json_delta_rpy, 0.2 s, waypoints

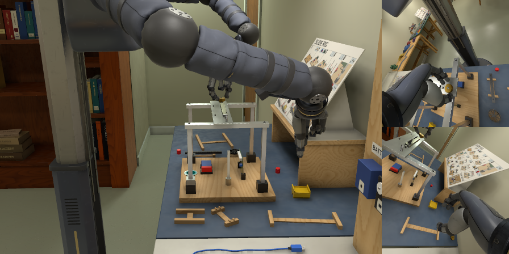R 529 -262 1034, 4 13 -99, 31 94 14, 44, tips 15 18 124, 24 76 125, 6 76 125, -10 40 66, -21 39 60. L 368 107 1082, 0 0 -100, 84 55 0, 31, tips 14 -23 125, 24 -70 126, 6 -69 125, -10 -41 65, -21 -39 58. Base. Camera 251 -1112 1362, 1 95 -30, 100 -2 -2

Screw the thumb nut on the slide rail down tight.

{"right": {"position": {"x": 0.0, "y": 0.1, "z": -0.1}, "grip": 0.46, "thumb": {"thumb_x": -0.3, "thumb_y": -0.2, "thumb_z": 0.0}, "index": {"index_x": 0.0, "index_y": -0.1, "index_z": 0.0}, "middle": {"middle_x": 0.0, "middle_y": -0.1, "middle_z": 0.0}, "ring": {"ring_x": 0.0, "ring_y": 0.0, "ring_z": 0.1}, "little": {"little_x": 0.2, "little_y": 0.0, "little_z": 0.1}}, "left": {"position": {"x": -0.3, "y": 0.2, "z": 0.9}, "rotation": {"roll": 0.0, "pitch": 0.0, "yaw": 13.0}, "thumb": {"thumb_x": 0.2, "thumb_y": -0.7, "thumb_z": 0.0}, "index": {"index_x": 0.0, "index_y": -0.5, "index_z": 0.0}, "middle": {"middle_x": 0.0, "middle_y": 0.2, "middle_z": 0.0}, "ring": {"ring_x": 0.0, "ring_y": 0.0, "ring_z": 0.1}, "little": {"little_x": -0.4, "little_y": 0.0, "little_z": 1.0}}}
